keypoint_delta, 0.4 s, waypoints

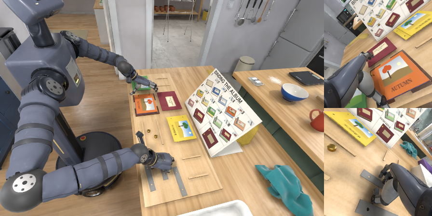R 51 718 325, 1 100 0, 96 -1 26, 20, tips 17 22 106, 17 71 108, 6 44 74, -10 40 66, -21 39 60. L -68 650 769, 3 100 -3, -97 2 -22, 96, tips 15 35 107, 21 -129 108, 5 -130 109, -13 -130 105, -30 -124 84. Base. Camera 725, 5 71 71, 100 -7 0

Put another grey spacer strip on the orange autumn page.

R500501500509500502492500498t501505500i501492500m500500500r500501499l499501499 L500500500t500500500i500499499m500500500r500500500l500500500 B500500500
